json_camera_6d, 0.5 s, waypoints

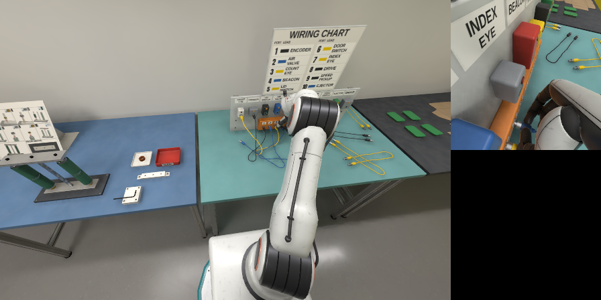R 362 -136 1062, -32 32 89, 95 15 28, 0, tips 23 53 153, 26 81 156, 9 64 89, -15 61 80, -31 60 72. Base. Head -8 49. Camera 1594, 0 -66 -75
{"arm": {"position": [0.362, -0.136, 1.062], "rotation": [0.040, -0.935, 0.352, 0.947, 0.147, 0.284], "gripper": 0.000, "thumb": [0.023, 0.053, 0.153], "index": [0.026, 0.081, 0.156], "middle": [0.009, 0.064, 0.089], "ring": [-0.015, 0.061, 0.080], "little": [-0.031, 0.060, 0.072]}, "base": [0.000, 0.000, 0.000], "head": [-0.135, 0.849]}

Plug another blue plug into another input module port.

{"arm": {"position": [0.360, -0.143, 1.068], "rotation": [0.036, -0.936, 0.351, 0.948, 0.144, 0.285], "gripper": 0.000, "thumb": [0.027, 0.068, 0.146], "index": [0.029, 0.065, 0.148], "middle": [0.010, 0.064, 0.089], "ring": [-0.015, 0.062, 0.079], "little": [-0.031, 0.060, 0.072]}, "base": [0.000, 0.000, 0.000], "head": [-0.133, 0.849]}
